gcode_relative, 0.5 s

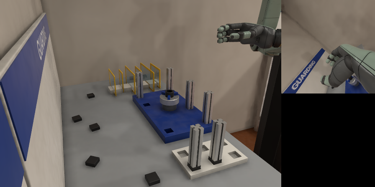R 403 142 392, 100 9 -3, 9 -99 7, 51, tips 19 21 149, 28 91 150, 5 91 150, -16 91 145. Base. Camera 900 873 532, -20 -89 -41, -97 23 -4

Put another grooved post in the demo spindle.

G91 G1 X8.7 Y11.9 Z-8.3 A-4.5 B4.3 C4.1 S39.6
M100 (thumb) 0.2 6.6 -0.7
M100 (index) 0.0 -3.7 -0.5
M100 (middle) 0.0 -2.3 -0.5
M100 (ring) -0.1 -1.0 0.0
